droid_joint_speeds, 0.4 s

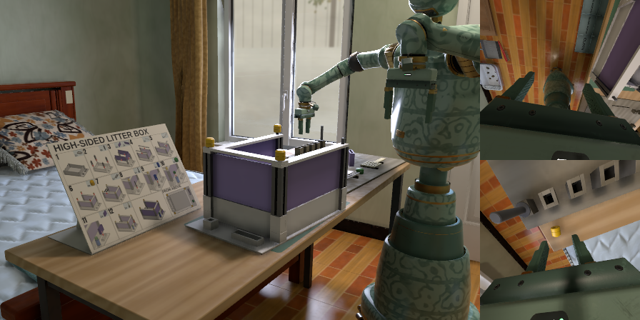R joints 72 85 -101 66 -95 69 12, 318 -673 881, 0 0 -100, 81 59 0, 46. L joints 61 83 -42 113 140 -132 117, 369 440 1112, 0 0 -100, 64 -77 0, 95. Torso joints 381. Base. Camera 953 1498 1265, -13 -96 -23, -99 14 0

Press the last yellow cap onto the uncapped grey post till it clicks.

[-0.09, -0.02, -0.03, -0.11, 0.17, -0.12, 0.06, 0.58, 0.00, 0.00, 0.00, 0.00, 0.00, 0.00, 0.00, 0.14, 0.000, 0.000, 0.000, 0.000]
